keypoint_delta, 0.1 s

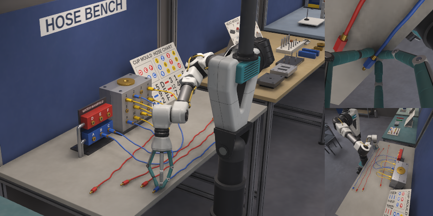R -2 1143 1823, -1 96 -28, 88 -13 -47, 11, tips 0 -16 200, 4 3 200, -14 7 200. Base. Camera 1159, 0 40 92, 100 0 0

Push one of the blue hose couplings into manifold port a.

R489465514483503515506499492t500530487i466480478m536480481 B500500500
